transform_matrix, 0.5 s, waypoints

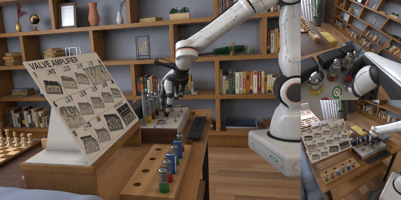R 497 -247 877, 17 1 -98, 3 -100 0, 20, tips 21 43 177, 34 84 179, 9 84 178, -14 57 94, -31 56 85. Base. Camera 700 1028 1178, -10 -98 -20, -99 12 -6
matrix: 0.984 0.029 0.175 0.497 0.028 -1.000 0.006 -0.247 0.175 -0.001 -0.985 0.877; gripper: 0.020; thumb: 0.021 0.043 0.177; index: 0.034 0.084 0.179; middle: 0.009 0.084 0.178; ring: -0.014 0.057 0.094; little: -0.031 0.056 0.085
base: 0.000 0.000 0.000

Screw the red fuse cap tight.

matrix: 0.945 -0.279 0.170 0.497 -0.275 -0.960 -0.047 -0.248 0.176 -0.002 -0.984 0.875; gripper: 0.000; thumb: 0.024 0.069 0.168; index: 0.031 0.069 0.174; middle: 0.008 0.071 0.173; ring: -0.014 0.057 0.090; little: -0.030 0.057 0.081
